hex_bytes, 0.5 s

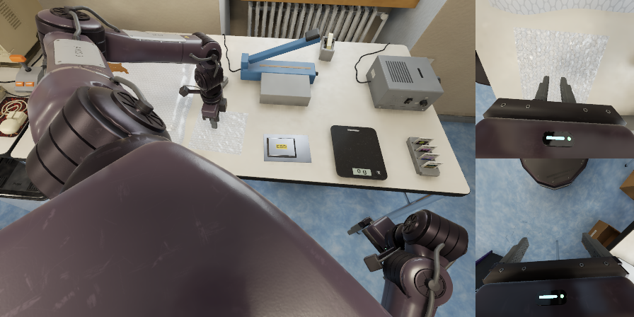R 327 603 76, 0 100 -1, -50 0 87, 110. L -82 658 526, 0 100 0, 17 0 99, 22. Camera 1455, 0 87 49, 100 0 0

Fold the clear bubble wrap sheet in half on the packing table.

8037FF80180080080000079F87C9C58047FE7E5CC7
